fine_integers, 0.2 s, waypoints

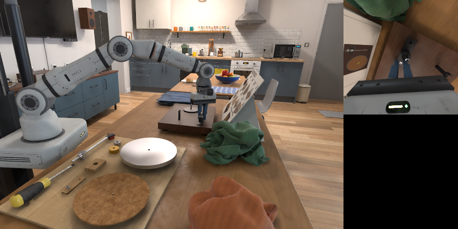R 753 158 62, 0 0 -100, -95 -30 0, 12. Base. Camera 649 -790 401, -4 94 -33, 100 5 2
75332,15794,6179,-25319,18599,-30,1221,0,0,0

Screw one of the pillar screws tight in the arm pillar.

75324,15776,6163,-27724,14773,-26,1221,-1,0,-1
